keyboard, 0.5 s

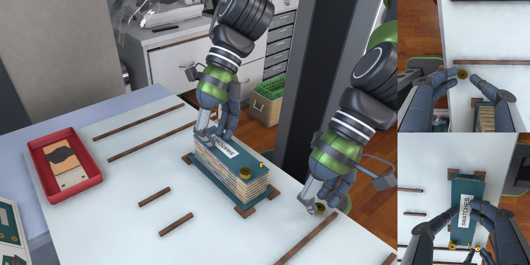R 27 347 450, 0 100 0, 69 0 72, 20, tips 0 -19 146, 12 18 147, -12 18 146. L 206 404 324, 2 100 1, -86 2 -52, 21, tips 0 20 146, 12 -19 147, -12 -19 147. Base. Camera 446, -2 60 80, 100 3 0

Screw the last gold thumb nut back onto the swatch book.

L> f9 s1 x1
